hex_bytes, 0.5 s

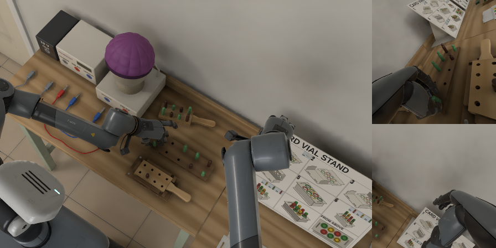R 284 972 396, 0 100 0, 53 0 85, 96, tips 17 -13 122, 29 106 123, 6 107 125, -18 107 121. L 21 1401 557, 7 100 0, -97 7 -23, 16, tips 17 -31 124, 25 -63 125, 6 -63 124, -20 -130 106. Camera 1439, 8 91 41, 100 -9 0

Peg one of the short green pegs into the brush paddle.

8008008008008008000008008008008008008008008008008008008007FB80284F800800800D7F8008008008008008008008008007FC7CA7E8
